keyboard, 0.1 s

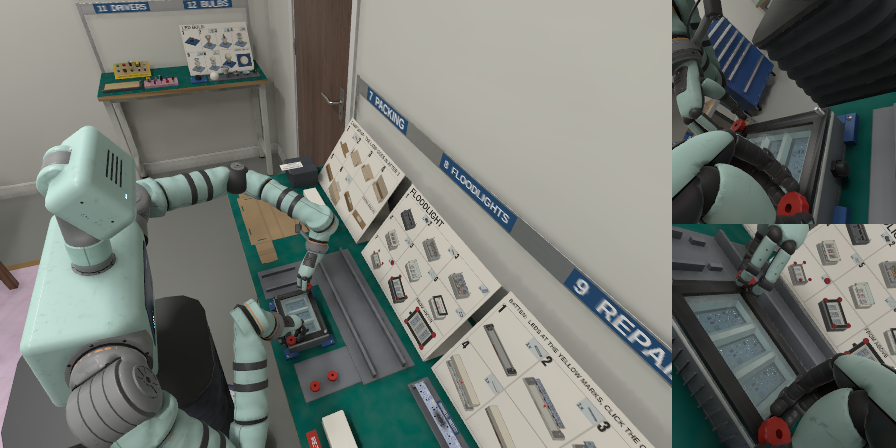R -84 864 509, 0 100 -1, 83 0 56, 24, tips 13 20 105, 17 57 105, 3 56 105. L -55 863 684, 0 100 0, 33 0 94, 17, tips 14 -25 104, 18 -54 105, 3 -56 105. Base. Camera 920, 3 67 74, 100 -4 0

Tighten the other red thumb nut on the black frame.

R> q12 z7 index 0 1 0 L> e12 x15
